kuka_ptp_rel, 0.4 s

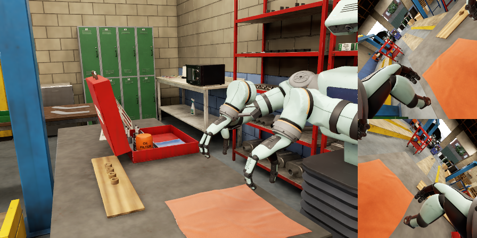R joints 63 36 -35 110 83 -129 103, 537 -107 151, 0 0 -100, 100 0 0, 47, tips 13 10 104, 18 69 105, 3 69 105. L joints 78 51 -57 111 85 -107 107, 536 112 150, 0 0 -100, -100 -1 0, 47, tips 12 -10 105, 18 -69 105, 3 -69 105. Torso joints 230. Base. Camera 941 618 448, -36 -91 -22, -93 37 -3

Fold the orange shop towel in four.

R: PTP_REL {A1 -5.89, A2 -0.88, A3 -1.36, A4 -1.92, A5 -11.29, A6 9.38, A7 -7.21}
R: GRIP(52.7)
L: PTP_REL {A1 -5.06, A2 -3.15, A3 -1.90, A4 -3.09, A5 -9.14, A6 5.36, A7 -2.96}
L: GRIP(53.1)
